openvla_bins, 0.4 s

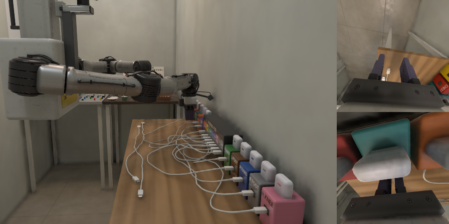R 100 25 1266, 3 98 21, 8 21 -98, 12. L -138 -66 1427, -1 97 25, 100 -1 7, 40. Base. Camera 333, 1 -98 -21

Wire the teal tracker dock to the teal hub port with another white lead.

122 126 127 128 128 128 0 128 128 128 128 128 128 108 128 128 128
